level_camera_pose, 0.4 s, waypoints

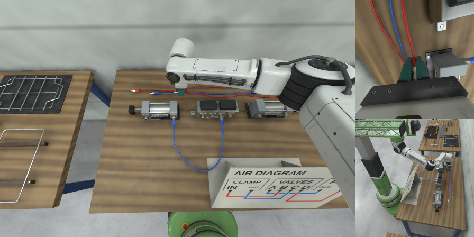R 15 545 354, 0 100 0, 0 0 -100, 14. Base. Head 0 69. Camera 1474, 0 93 36, 100 0 0
R504636339500600500500500400014 B500500500 E500500

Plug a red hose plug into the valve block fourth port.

R513620334500600500482500402000
